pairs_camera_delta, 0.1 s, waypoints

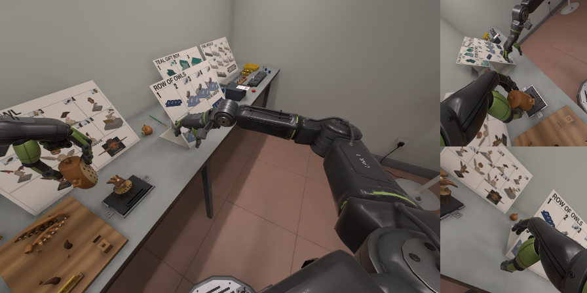R -128 -30 625, -28 60 75, -84 -53 12, 78, tips 15 1 125, 24 93 126, 7 93 126, -10 41 65, -21 39 59. L -323 40 349, 0 73 68, -56 57 -61, 38, tips 15 -16 124, 25 -69 125, 6 -69 125, -10 -42 56, -22 -41 51. Base. Camera 505, 0 -74 -68

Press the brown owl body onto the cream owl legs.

R: position x=+0 y=+0 z=+0 rotation rx=-0.4 ry=+0.1 rz=-0.2 grip=-1 thumb thumb_x=+0 thumb_y=+0 thumb_z=+0 index index_x=+0 index_y=+0 index_z=+0 middle middle_x=+0 middle_y=+0 middle_z=+0 ring ring_x=+0 ring_y=+0 ring_z=+0 little little_x=-1 little_y=+0 little_z=+0 | L: position x=+0 y=-1 z=+25 rotation rx=+0.2 ry=+9.3 rz=+9.3 grip=-14 thumb thumb_x=+1 thumb_y=-17 thumb_z=-3 index index_x=-1 index_y=+9 index_z=-2 middle middle_x=+0 middle_y=+8 middle_z=-3 ring ring_x=+0 ring_y=+0 ring_z=+0 little little_x=+1 little_y=+1 little_z=+1 | base forward=+0 left=+0 turn_left=-0.1
